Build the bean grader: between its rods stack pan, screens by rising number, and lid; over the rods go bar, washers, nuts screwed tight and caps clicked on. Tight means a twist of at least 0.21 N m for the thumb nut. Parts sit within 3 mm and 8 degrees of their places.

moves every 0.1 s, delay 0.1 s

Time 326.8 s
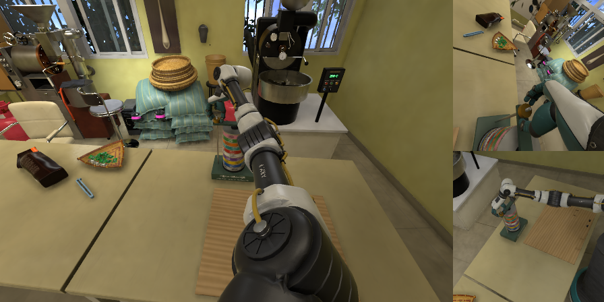C539 R489605442501600500420501561037t515521624i524573625m506573626r490540566l479539560e521573351 E438538

hold
hold
R500499497500501500500t500505500i500496500m500494500
R500499497500502500500
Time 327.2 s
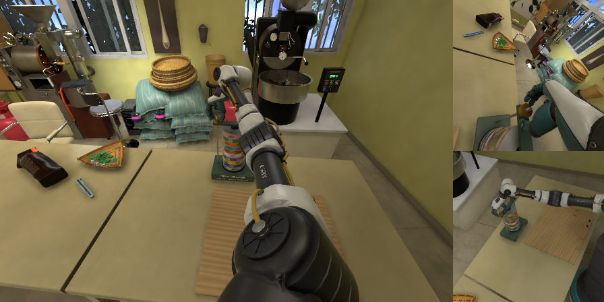C539 R489605441501600500421500561037t515521624i524573625m506573626r490540566l479539560e522574351 E438538

R500499497500505500500i500496500
R501498497501508500500t500504500i500496500m500494499
R501498496501519500500t500499500i500496500m500494500
R501498496500529500500i500496500m500499500
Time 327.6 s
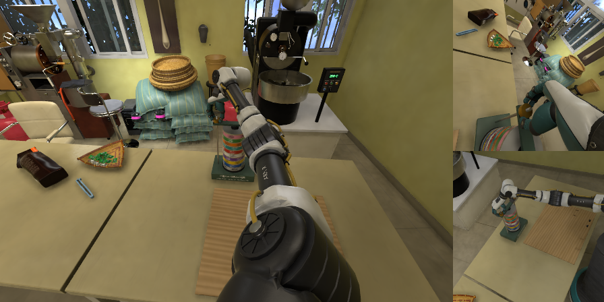C539 R489605441501600500426500568027t515525624i524567625m506566626r490540566l479539560e524575351 E438538

R500498496500535500500t500501500i499500500m500499499
R501498497500541500500t501508498i499497499m499495497r500500499l500500499
R501498497500546500500t501515497i499495499m499491497r500500497l500500497
R501498498500550500500t501517496i499492498m499489496l501500497
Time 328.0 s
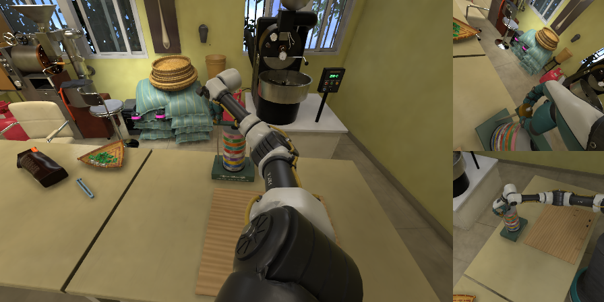C539 R488605441501600500469500595025t515527624i523567625m506568626r490540566l479539559e531580348 E438538

R501498498500552500500t501514496r500500497
R501498498500551500500t500509498i499495499m500492498r500500497l501501498
R502498498501549499500t500512497i499494498m500491497l500500498
R501498497501536498500t500514496i499493498r500500497l500500498
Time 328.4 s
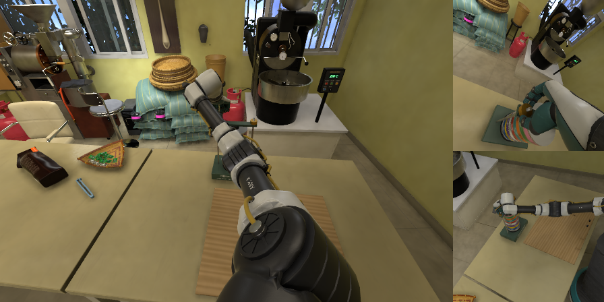C539 R489605442499600499537501593024t516528624i523566625m506566626r490540562l479540556e512586348 E438538

Rt500516496m500491497r500500497l500500498
R502498496500504499500t500515496m500490496l500501498
Rr500501497l500501498
Rl500501498
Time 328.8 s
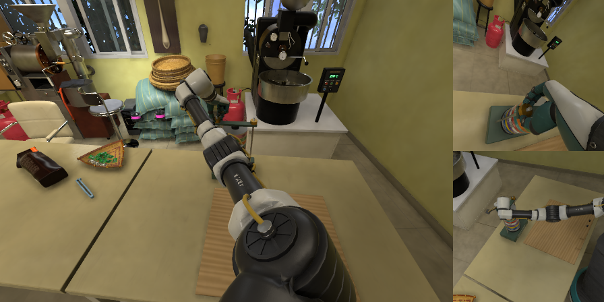C539 R489605441500600500558500581023t516528624i524566625m507567626r490540559l479540553e499582347 E438538

R502498497500499500500t500509498i499495499m499493498r500500499l500500499
R501498497500496500500t500502500i500499500m500498500r500499501l500500501
R502498497500488500500t500498500i500502500m500501500
R502499498500471500500t500496500i500503500m500503500
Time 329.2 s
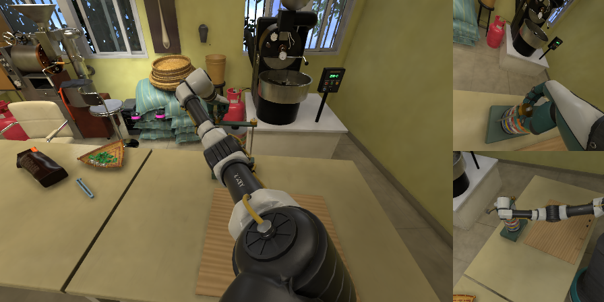C539 R489605441500600499557500582024t516528624i524566625m507567626r491540558l478541552e499582347 E438538

R502499498500455500500t499494500i500505500m500507499r500500501l500499501
R502498498500447500500t499494500i500505500r500500503l500500502
R501497498500445501500t499496500m500503499r500500504l500500503
R500496497500447501500i500501500r500500503l500500503
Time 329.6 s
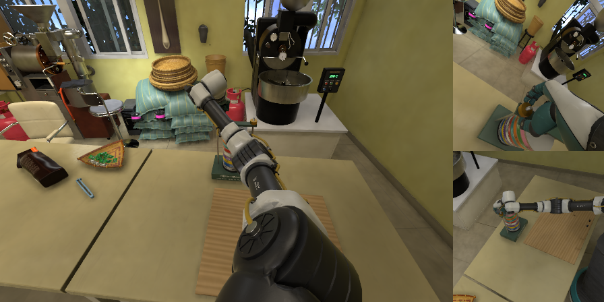C539 R489606441502600499501501600037t516522624i524572626m507574625r491539560l478540554e518586348 E438538

R499496497501450501500r500500502l500500503
R498496498501457501500r500500502
R499496499501464501500
R499497499500468501500r499501503l501499502
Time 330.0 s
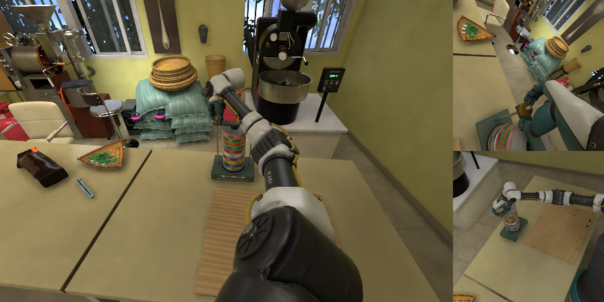C539 R489606441502600500447501585038t515520624i524573626m507573625r491539563l478540558e530578349 E438538

R499498498500474501500
R498498497501485501500
R500498496501495500500
hold
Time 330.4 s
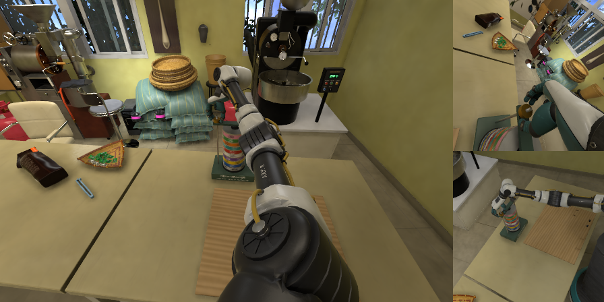C539 R489605441500600500421500561038t515520624i524573626m507573625r490540566l479539560e522574351 E438538

hold
hold
R500498497
Rt500504500i500494500m500495500
R500498497500501500500
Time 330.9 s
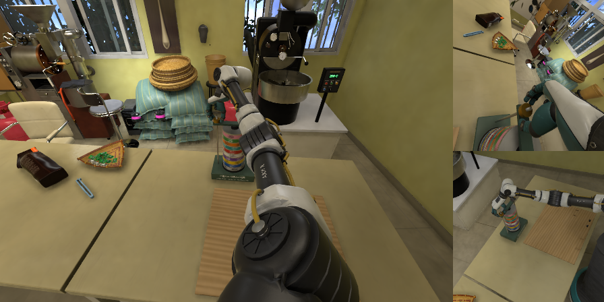C539 R489605441501600500421500561038t515520624i524572626m507573625r490540566l479539560e522574351 E438538

R500498497500503500500t500504500i500494500
R500498497500506500500t500504500i500494500m500495500
R501498497500512500500i500494500m500495500
R501498497500523500500t500504500i500499499
